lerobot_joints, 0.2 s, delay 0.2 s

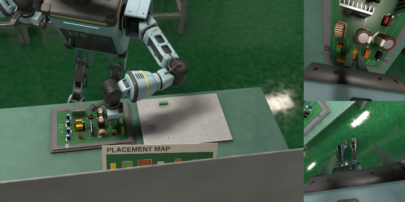R joints 132 43 -59 131 -53 112 -82, 299 -179 1134, 0 0 -100, 0 -100 0, 110. L joints 104 46 -76 103 -98 96 -14, 510 236 902, 0 0 -100, -94 -35 0, 11. Torso joints 401. Base. Camera 1500 528 2267, -64 -8 -76, -19 98 6
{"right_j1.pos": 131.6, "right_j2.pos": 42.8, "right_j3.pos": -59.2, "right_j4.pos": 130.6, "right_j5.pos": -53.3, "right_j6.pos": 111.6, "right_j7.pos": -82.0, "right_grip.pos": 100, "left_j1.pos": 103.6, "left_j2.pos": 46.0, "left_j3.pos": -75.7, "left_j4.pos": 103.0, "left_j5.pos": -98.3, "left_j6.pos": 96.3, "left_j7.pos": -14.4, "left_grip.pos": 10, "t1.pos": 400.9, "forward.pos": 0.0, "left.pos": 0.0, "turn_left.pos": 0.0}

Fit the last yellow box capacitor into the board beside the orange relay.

{"right_j1.pos": 131.6, "right_j2.pos": 42.8, "right_j3.pos": -59.2, "right_j4.pos": 130.6, "right_j5.pos": -53.4, "right_j6.pos": 111.5, "right_j7.pos": -82.0, "right_grip.pos": 100, "left_j1.pos": 102.8, "left_j2.pos": 46.0, "left_j3.pos": -76.0, "left_j4.pos": 102.9, "left_j5.pos": -99.0, "left_j6.pos": 95.4, "left_j7.pos": -14.6, "left_grip.pos": 0, "t1.pos": 400.9, "forward.pos": 0.2, "left.pos": -0.1, "turn_left.pos": 0.0}
